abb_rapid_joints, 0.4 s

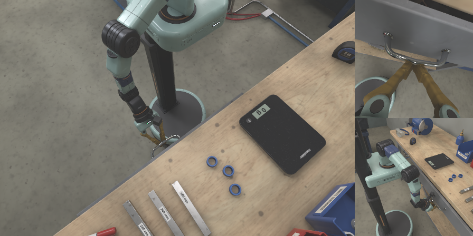R joints 76 95 80 -81 -44 7, 279 -255 37, 70 0 -71, 0 -100 0, 0. Torso joints 830. Camera 502 -316 783, -33 21 -92, 60 80 -3
MoveAbsJ [76.2,94.7,80.3,-81.4,-43.5,7.1], vmax, fine, tool0;
g_MoveTo 0.0;
Set_torso [829.9];

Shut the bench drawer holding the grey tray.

MoveAbsJ [68.4,101.9,67.5,-76.6,-49.1,12.9], vmax, fine, tool0;
